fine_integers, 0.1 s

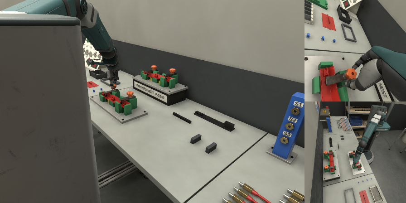R 650 -463 77, 0 0 -100, 78 -63 0, 21, tips 15 21 125, 16 69 126, 7 45 71. Base. Camera -302 -76 445, 75 -51 -42, -55 -83 3
65038,-46314,7729,-28344,-13465,45,2064,1478,2110,12485,1633,6876,12603,664,4473,7116,0,0,0

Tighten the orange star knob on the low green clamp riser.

65021,-46328,7733,-28338,-13466,34,1408,-67,2723,12485,3123,6360,12602,663,4470,7049,1,0,-3
